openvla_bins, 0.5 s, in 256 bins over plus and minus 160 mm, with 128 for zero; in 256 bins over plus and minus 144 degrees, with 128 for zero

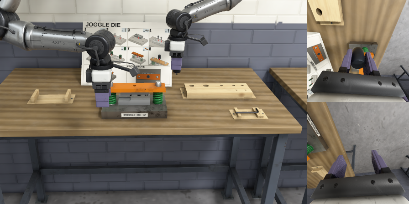R -156 -13 1066, -1 90 43, 5 43 -90, 68. L 90 -145 1326, -2 90 44, -12 44 -89, 32. Base. Camera 636, 2 -90 -44

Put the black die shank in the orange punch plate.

128 128 128 128 128 128 184 63 134 110 129 91 110 0 128 128 128
